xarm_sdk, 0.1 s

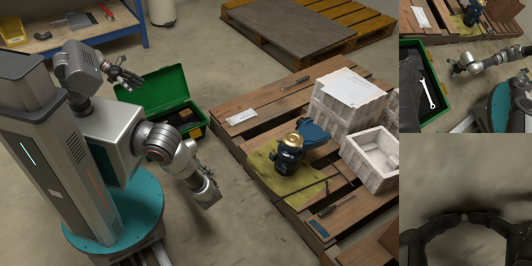R 412 -194 0, 0 -2 -100, 10 -99 2, 9, tips 0 -16 128, 23 103 129, 0 11 131, -23 103 129. L 487 96 489, -3 -86 -51, -87 -23 43, 126, tips 0 76 145, 23 -74 147, 0 -74 147, -23 -74 147. Base. Camera -511 -634 1399, 64 27 -72, 34 -94 -4
right.set_servo_cartesian([411.6, -193.6, -0.1, 178.9, -0.1, 5.8])
right.set_gripper_position(61)
right.move_thumb(0.0, -15.6, 128.4)
right.move_index(23.0, 102.7, 129.0)
right.move_middle(0.0, 11.2, 130.7)
right.move_ring(-23.0, 102.9, 128.7)
left.set_servo_cartesian([486.9, 96.2, 488.6, 139.6, -48.0, -42.7])
left.set_gripper_position(850)
left.move_thumb(0.0, 75.7, 144.9)
left.move_index(23.0, -74.1, 146.5)
left.move_middle(0.0, -74.1, 146.5)
left.move_ring(-23.0, -74.1, 146.5)
base.move(0.0, 0.0, 0.0)

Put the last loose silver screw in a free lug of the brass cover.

right.set_servo_cartesian([411.3, -194.7, -1.8, 178.7, 0.0, 5.8])
right.set_gripper_position(49)
right.move_thumb(0.0, -16.6, 128.4)
right.move_index(23.0, 102.2, 129.1)
right.move_middle(0.0, 10.2, 129.7)
right.move_ring(-23.0, 102.7, 129.1)
left.set_servo_cartesian([487.0, 96.2, 488.5, 139.6, -48.0, -42.7])
